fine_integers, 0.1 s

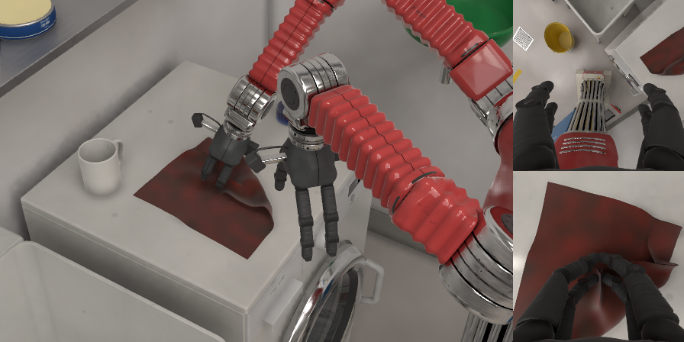R 529 -462 874, 29 -18 -94, -53 -85 0, 0, tips 19 -5 149, 18 7 149, -18 11 148, -18 -7 148. L 467 -59 1144, 0 0 -100, 0 -100 0, 126, tips 18 74 147, 18 -74 147, -18 -74 147, -18 74 147. Camera 745 720 1973, -19 -72 -67, -97 24 1
52851,-46162,87440,28841,-8283,5139,0,1856,-467,14852,1842,726,14911,-1843,1097,14828,-1842,-670,14813,46677,-5930,114373,31406,33,-28,12610,1842,7400,14657,1842,-7407,14654,-1842,-7407,14654,-1842,7408,14653

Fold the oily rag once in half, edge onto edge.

52851,-46223,87292,28843,-8279,5157,32,1856,2358,13036,1842,-3178,12208,-1842,-2709,12415,-1842,2742,12394,46679,-5955,114374,31408,33,-18,12610,1842,7401,14657,1842,-7407,14654,-1842,-7407,14654,-1842,7409,14653
